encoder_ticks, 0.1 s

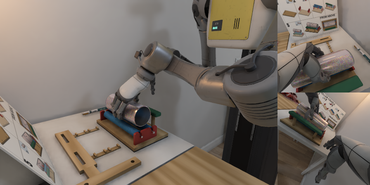R joints -24 14 -15 143 12 -74 -3, 369 -240 81, 9 3 -100, 93 34 10, 104, tips 9 -10 133, 25 112 135, 7 113 135, -11 113 131. L joints 42 31 -75 120 18 -85 127, 513 -22 100, -5 -49 -87, -88 -39 27, 68, tips 12 -10 134, 26 -94 136, 7 -94 135, -11 -94 131. Torso joints 821. Base. Camera 635 615 351, -25 -93 -28, -97 26 1
1777,2211,1881,3675,2182,1207,2011,104,9,-10,133,25,112,135,7,113,135,-11,113,131,2526,2403,1192,3409,2248,1086,3492,68,12,-10,134,26,-94,136,7,-94,135,-11,-94,131,821,0,0,2048

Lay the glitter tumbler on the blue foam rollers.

1777,2211,1881,3675,2182,1207,2011,104,9,-10,133,25,112,135,7,113,135,-11,113,131,2522,2402,1191,3403,2241,1093,3492,53,15,-54,123,24,-69,133,6,-79,133,-11,-87,131,822,0,0,2048
